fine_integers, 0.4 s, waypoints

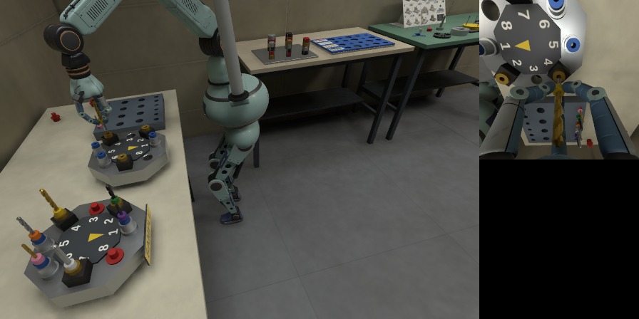R 387 411 1024, 0 0 -100, 93 -38 0, 13, tips 0 -15 146, 12 7 146, -12 7 146. Base. Camera -39 1194 1437, -3 -77 -63, -100 8 -5
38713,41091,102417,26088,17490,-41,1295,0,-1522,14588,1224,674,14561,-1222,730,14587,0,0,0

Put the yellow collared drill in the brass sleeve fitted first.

38710,41106,101974,26124,17520,12,50,0,-118,13885,-383,-319,13560,479,-368,13486,-13,0,0
